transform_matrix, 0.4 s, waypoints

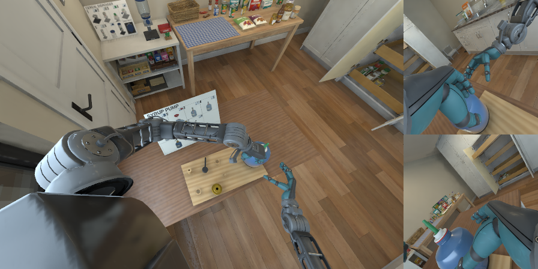R 569 -52 983, 6 96 -27, 100 -6 0, 96, tips 15 -12 123, 21 106 124, 4 106 125, -13 107 122. L 481 59 1053, 3 -5 -100, -73 69 -5, 43, tips 15 -18 125, 23 -76 125, 6 -76 125, -10 -40 66. Base. Camera 196 51 1668, 25 36 -90, 82 -58 0
right matrix: 0.019 0.998 0.060 0.569 0.274 -0.063 0.960 -0.052 0.961 -0.002 -0.275 0.983; gripper: 0.096; thumb: 0.015 -0.012 0.123; index: 0.021 0.106 0.124; middle: 0.004 0.106 0.125; ring: -0.013 0.107 0.122
left matrix: -0.688 -0.725 0.032 0.481 -0.726 0.686 -0.046 0.059 0.012 -0.055 -0.998 1.053; gripper: 0.043; thumb: 0.015 -0.018 0.125; index: 0.023 -0.076 0.125; middle: 0.006 -0.076 0.125; ring: -0.010 -0.040 0.066
base: 0.000 0.000 0.000

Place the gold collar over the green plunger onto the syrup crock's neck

right matrix: 0.020 0.999 0.051 0.570 0.278 -0.054 0.959 -0.052 0.960 -0.005 -0.279 0.984
left matrix: -0.691 -0.721 0.042 0.388 -0.722 0.687 -0.077 0.053 0.027 -0.084 -0.996 0.988; gripper: 0.053; thumb: 0.015 -0.012 0.125; index: 0.023 -0.082 0.125; middle: 0.006 -0.082 0.125; ring: -0.010 -0.040 0.065
